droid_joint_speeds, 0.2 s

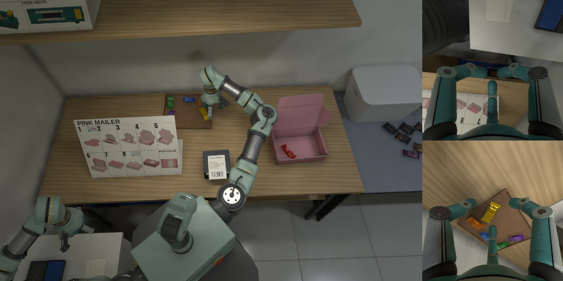R joints 92 67 -75 87 -141 136 77, 470 -481 104, 0 0 -100, 31 95 0, 67, tips 0 -41 147, 36 21 147, -36 21 147. L joints 105 57 -75 130 -114 133 120, 340 252 161, 0 0 -100, -1 100 0, 21, tips 0 18 132, 16 -10 133, -16 -9 133. Torso joints 242. Base. Camera -172 3 1192, 41 -29 -86, -64 -77 -4

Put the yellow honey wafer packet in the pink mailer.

[-0.13, -0.49, -0.02, -0.76, -0.02, -0.30, -0.21, 0.53, 0.000, 0.000, 0.000, 0.000, 0.000, 0.000, 0.000, 0.000, 0.000, 0.00, 0.00, 0.01, 0.01, 0.00, 0.00, 0.01, 0.86, 0.000, 0.000, 0.000, 0.000, 0.000, 0.000, 0.000, 0.000, 0.000, 0.000, 0.000, 0.000, 0.00]
